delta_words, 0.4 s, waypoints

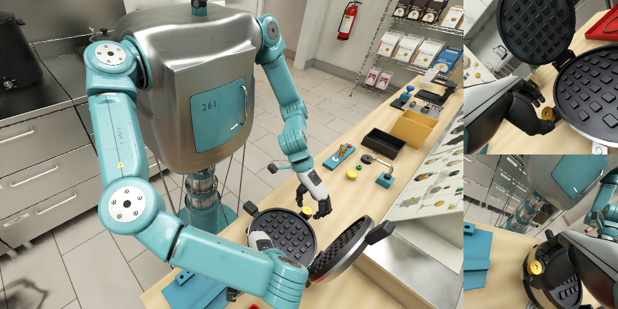R 81 598 261, 1 100 7, -6 -7 100, 40, tips 15 19 124, 21 74 125, 4 75 125. L 259 596 418, 4 100 -5, -69 7 72, 41, tips 15 -18 124, 21 -75 125, 4 -74 125. Base. Camera 1495, 3 67 74, 100 -4 0

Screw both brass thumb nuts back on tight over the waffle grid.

R left 1 down 6 near 1 ccw 38 close 1t500500500i500500500m500499500 L left 1 down 8 away 1 ccw 36 close 1t500500500i500501500m500500500
